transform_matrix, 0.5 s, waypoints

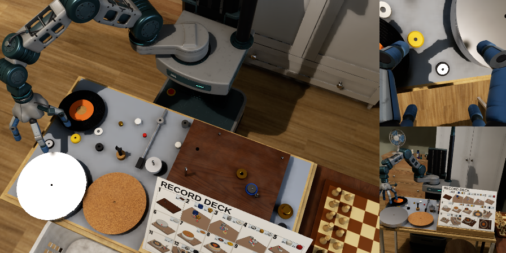R 576 -315 861, 17 16 -97, 69 -73 0, 147, tips 0 -83 158, 84 0 158, 0 83 158, -84 0 158. Base. Camera 907 370 2053, -41 -18 -89, -42 91 1
matrix: 0.706 0.687 0.171 0.576 0.668 -0.727 0.161 -0.315 0.234 0.001 -0.972 0.861; gripper: 0.147; thumb: 0.000 -0.083 0.158; index: 0.084 0.000 0.158; middle: 0.000 0.083 0.158; ring: -0.084 0.000 0.158
base: 0.000 0.000 0.000

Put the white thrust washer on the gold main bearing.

matrix: 0.767 0.639 0.061 0.531 0.639 -0.751 -0.169 -0.267 -0.062 0.169 -0.984 0.886; gripper: 0.110; thumb: 0.000 -0.062 0.158; index: 0.065 0.000 0.158; middle: 0.000 0.063 0.158; ring: -0.063 0.000 0.158
